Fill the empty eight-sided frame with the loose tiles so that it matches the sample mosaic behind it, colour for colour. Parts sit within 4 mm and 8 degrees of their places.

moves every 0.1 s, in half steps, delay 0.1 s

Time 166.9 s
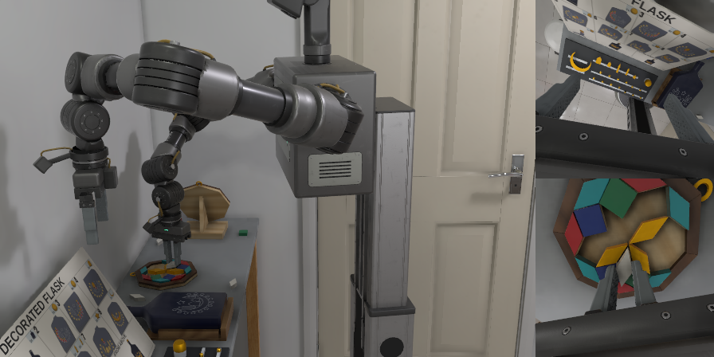C517 R423697672500600500409500541020e438589718 L417608520500600500488500599110e464532482

R501504501
R501504501
R501504501
R500504500
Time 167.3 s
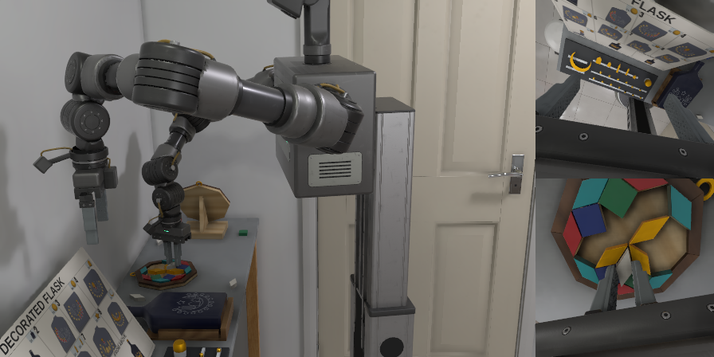C517 R423698672500600500409500541020e438590718 L417608520500600500488500599110e464532482

hold
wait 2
R500502500
hold
R499504499
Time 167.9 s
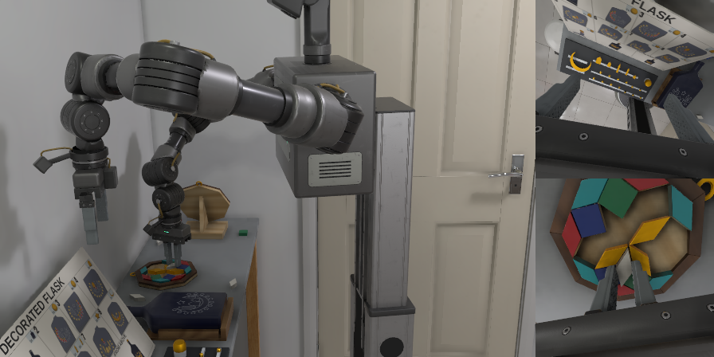C517 R423698672500600500409500541020e438590717 L417608520500600500488500599110e464532482

R499504499
hold
hold
hold
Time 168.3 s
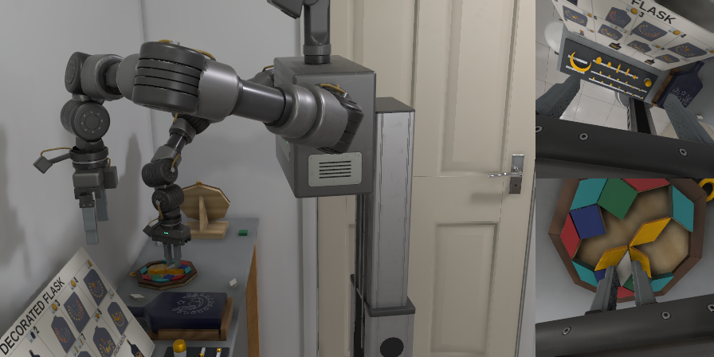C517 R423699672500600500409500541020e438591717 L417608520500600500488500599110e464532482

R500500500500500500514
R500500500500500500507
hold
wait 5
R500490500500500500514
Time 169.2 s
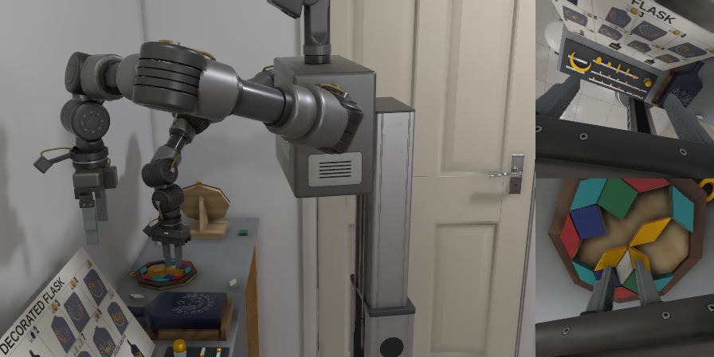C517 R423699672500600500409500541027e438591717 L417608520500600500488500599110e464532482

R501480501
R504466507500504500500
R514458514500508500500
R531466529500518500500
